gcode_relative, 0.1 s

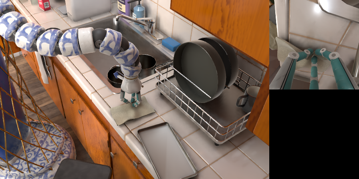R 751 -154 25, 1 0 -100, 87 49 0, 8, tips 0 -12 147, 9 7 146, -11 7 145. Camera 949 -1081 964, -14 73 -67, 98 19 0

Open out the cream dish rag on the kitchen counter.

G91 G1 X-3.0 Y2.1 Z0.1 A0.0 B0.0 C0.0 S20.9
M100 (thumb) 0.0 -3.4 0.8
M100 (index) 3.2 0.8 0.4
M100 (middle) -2.4 1.5 1.2
